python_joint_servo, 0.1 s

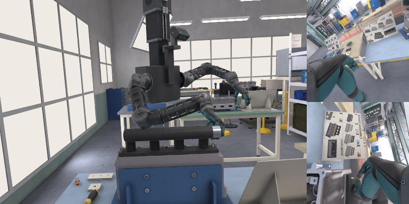R joints 45 28 -42 92 -3 -92 15, 652 -294 285, 5 -64 -76, 100 3 4, 0, tips 17 35 106, 19 56 108, 7 45 63, -10 43 57. L joints 35 108 -41 130 83 -42 26, 431 397 348, 0 -1 -100, -99 17 0, 80, tips 15 1 124, 23 -95 125, 6 -95 126, -10 -40 66. Torso joints 404. Base. Camera 1209 -1083 583, -76 63 -12, 64 76 -5
right.servo_j([0.786, 0.492, -0.737, 1.611, -0.045, -1.606, 0.264])
right.gripper.move(0.000)
right.move_thumb(0.017, 0.035, 0.106)
right.move_index(0.019, 0.056, 0.108)
right.move_middle(0.007, 0.045, 0.063)
right.move_ring(-0.010, 0.043, 0.057)
left.servo_j([0.604, 1.892, -0.715, 2.267, 1.453, -0.730, 0.454])
left.gripper.move(0.080)
left.move_thumb(0.015, 0.001, 0.124)
left.move_index(0.023, -0.095, 0.125)
left.move_middle(0.006, -0.095, 0.126)
left.move_ring(-0.010, -0.040, 0.066)
torso.move(0.404)
base.move(0.000, 0.000, 0.000)

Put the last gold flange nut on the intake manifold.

right.servo_j([0.782, 0.500, -0.731, 1.586, -0.043, -1.569, 0.264])
right.move_thumb(0.017, 0.038, 0.105)
right.move_index(0.019, 0.053, 0.107)
right.move_middle(0.007, 0.044, 0.066)
right.move_ring(-0.010, 0.042, 0.058)
left.servo_j([0.604, 1.894, -0.716, 2.267, 1.454, -0.729, 0.453])
left.move_middle(0.006, -0.095, 0.125)
